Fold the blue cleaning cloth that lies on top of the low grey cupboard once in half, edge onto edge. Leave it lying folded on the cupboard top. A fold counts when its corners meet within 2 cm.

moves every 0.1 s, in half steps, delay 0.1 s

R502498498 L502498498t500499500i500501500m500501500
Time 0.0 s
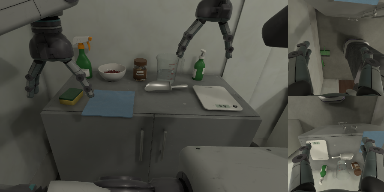C531 R546534377500600500400500499126t500425646i512574647m488574647e629502336 L447556349500600500600500501126t500575645i512426647m488426647e415528263

R499504496503504504500t500506500i500494500m500494500 L498504502504506499500t500494500i500506500m500506500e500500502
R493516493505508507500t500512500i500489500m500489500 L491514508507518497500t500488500i500512500m500512500e499504494
R488526490506512511500t500511500i500489500m500489500e520512508 L488520512511528496500t500489500i500511500m500511500e500506488
R486532488507514515500t500509499i500490499m500490499e528526519 L487524515514532497500t500491500i500511500m500511500e499506486
R486534490507516517500t500507500i500496500m500496500e532536527 L489526516514532497500t500493500i500504500m500504500e496514491
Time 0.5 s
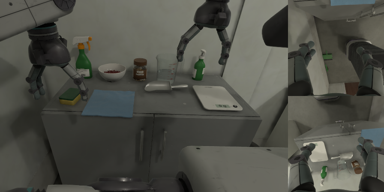C531 R543539376494600504400494506108t500437646i512562647m488562647e632503336 L444561352503600506599498486107t500563646i512439647m488439647e415529261

R486534490509516517500t500506500i500496500m500496500e527538525 L491526518514532497500t500495500i500504500m500504500e491524496
R484536491509516517500t500497500e526534521 L493526516516534497500t500502500i500501500m500501500
R484536493508514519500t500504502i500490501m500490501e527524511 L492524514516534499500t500496501i500509500m500509500
R484534493506514519500t500501500i500498500m500498500 L494520513514532499500t500499500i500502500m500502500
R485538495506516519500t500505500i500497500m500497500 L499520515515532501500t500495500i500503500m500503500
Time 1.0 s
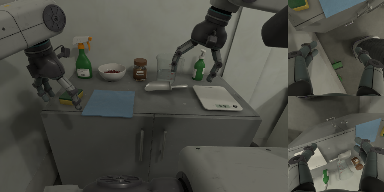C531 R538549375479597514405477519094t500442647i512553647m488553647e641511341 L442569358510598518589499455094t500557647i512446647m488446647e414534256

R482538499506516521500t500513500i500492500m500492500 L501518514516532501500t500487500i500509501m500509501
R479542498506516521500t500500499i500500499m500500499 L500516512516532501500t500500499i500500499m500501500
R477542498504516522500i500504499m500504499e515514505 L502512512515532503500i500496499m500496499
R474540501504516524500 L504510511515532505500m500494499
R472540501503516526500 L506506509517532505500
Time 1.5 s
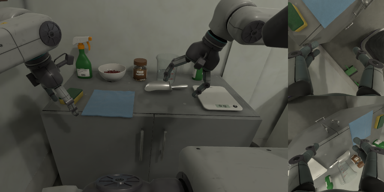C531 R531561375463590522415458532090t500445646i512553647m488553647e647515342 L442574362515595528571509430090t500555646i512447647m488448647e414537253

R468544504501516526500 L506502509517532505500i500499500
R461544507501516526500 L506498509518532507500
R454544507499518529500 L506496509518532507500
R449544508498520531500e478528523 L506492509518532509500
R443544511497520529500e470530526 L506490509518530509500
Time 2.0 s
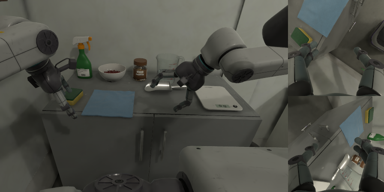C531 R520573377446579530435439544093t500444646i512555646m488555646e647520345 L443574366520591537546525415093t500556645i512445646m488446647e414538250

R439542512497520529500 L506494511518528509500
R437538510495522529500 L507498513518528507500
R437538510493522530500 L507506517518528507500
R439534510493522528500 L506514521519524505500
R443534509493526528500e449580530 L507528525521524504500
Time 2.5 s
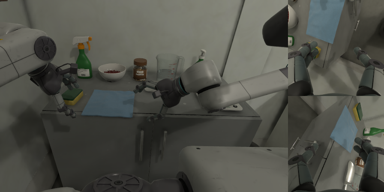C531 R500586381434563540466427560093t500444646i512555646m488555646e635538356 L445576371526584548518544412093t500556645i512445646m488445647e414541248

R448528506493526526500e452580523 L508542531523522502500
R458524504494526523500e457578518 L511554535522520500500
R468522502494524520500 L513564536522518500500
R480514500497518515500 L514560532518512501500
R492506500498514511500 L510544522514508499500
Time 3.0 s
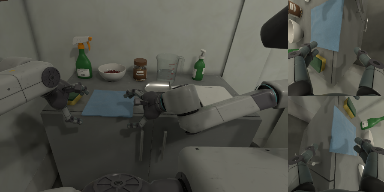C531 R489593383432554550493427568093t500444646i512555646m488555646e625553359 L447590380534575557503560420093t500556645i512445646m488445647e413543250

R497502496499508506500 L508524511508506499500
L505508503504502499500
hold
hold
hold
hold
